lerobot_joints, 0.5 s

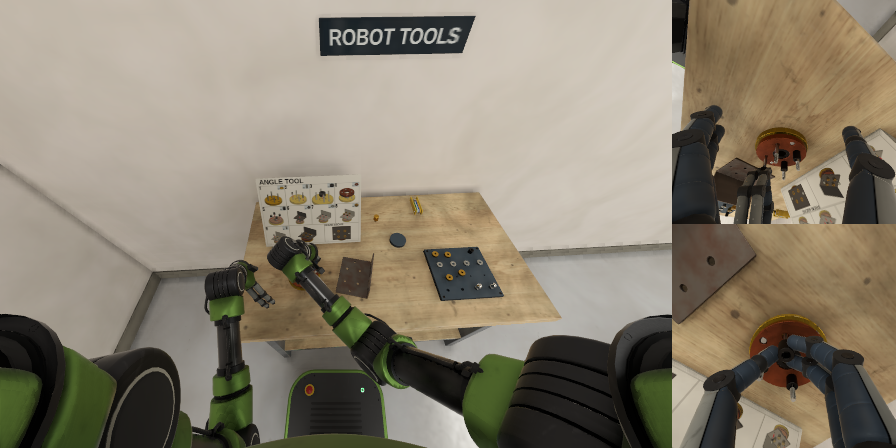R joints -46 21 83 -41 -99 -101, 489 101 74, 0 0 -100, -75 66 0, 6, tips 0 -13 145, 12 12 145, -12 8 146. L joints 12 -17 129 -1 -70 -156, 427 263 97, 13 -22 -97, 86 50 0, 126, tips 0 75 145, 12 -74 147, -12 -74 147. Torso joints 667. Base. Head 0 52. Camera 107 2 847, 62 0 -78, 0 -100 0
{"right_j1.pos": -46.0, "right_j2.pos": 20.8, "right_j3.pos": 83.0, "right_j4.pos": -40.6, "right_j5.pos": -98.7, "right_j6.pos": -101.1, "right_grip.pos": 5, "right_thumb_x.pos": 0.0, "right_thumb_y.pos": -12.6, "right_thumb_z.pos": 144.8, "right_index_x.pos": 11.5, "right_index_y.pos": 12.0, "right_index_z.pos": 145.2, "right_middle_x.pos": -11.5, "right_middle_y.pos": 8.3, "right_middle_z.pos": 146.1, "left_j1.pos": 12.2, "left_j2.pos": -16.5, "left_j3.pos": 128.8, "left_j4.pos": -0.6, "left_j5.pos": -69.8, "left_j6.pos": -156.4, "left_grip.pos": 100, "left_thumb_x.pos": 0.0, "left_thumb_y.pos": 75.2, "left_thumb_z.pos": 145.4, "left_index_x.pos": 11.5, "left_index_y.pos": -74.1, "left_index_z.pos": 146.5, "left_middle_x.pos": -11.5, "left_middle_y.pos": -74.1, "left_middle_z.pos": 146.5, "t1.pos": 667.1, "forward.pos": 0.0, "left.pos": 0.0, "turn_left.pos": 0.0, "pan.pos": 0.0, "tilt.pos": 51.6}

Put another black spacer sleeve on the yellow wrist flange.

{"right_j1.pos": -46.1, "right_j2.pos": 20.6, "right_j3.pos": 81.1, "right_j4.pos": -40.5, "right_j5.pos": -97.1, "right_j6.pos": -99.5, "right_grip.pos": 0, "right_thumb_x.pos": 0.0, "right_thumb_y.pos": -0.4, "right_thumb_z.pos": 139.4, "right_index_x.pos": 11.5, "right_index_y.pos": 0.2, "right_index_z.pos": 140.3, "right_middle_x.pos": -11.5, "right_middle_y.pos": -0.5, "right_middle_z.pos": 142.1, "left_j1.pos": 12.2, "left_j2.pos": -16.5, "left_j3.pos": 128.8, "left_j4.pos": -0.6, "left_j5.pos": -69.8, "left_j6.pos": -156.5, "left_grip.pos": 100, "left_thumb_x.pos": 0.0, "left_thumb_y.pos": 75.2, "left_thumb_z.pos": 145.4, "left_index_x.pos": 11.5, "left_index_y.pos": -74.1, "left_index_z.pos": 146.5, "left_middle_x.pos": -11.5, "left_middle_y.pos": -74.1, "left_middle_z.pos": 146.5, "t1.pos": 667.1, "forward.pos": 0.0, "left.pos": 0.0, "turn_left.pos": 0.0, "pan.pos": 0.0, "tilt.pos": 51.6}
